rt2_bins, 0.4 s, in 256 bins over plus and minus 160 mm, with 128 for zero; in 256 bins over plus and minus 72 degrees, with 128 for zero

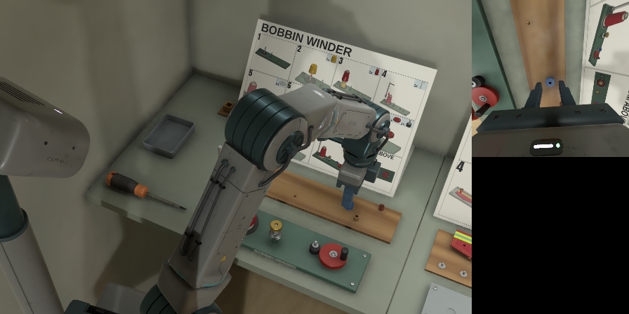R 476 -229 44, 0 0 -100, 99 -16 0, 34. Base. Camera -419 -249 1046, 66 21 -72, 31 -95 1

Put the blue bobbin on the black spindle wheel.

0 127 128 113 128 128 128 177 128 128 128
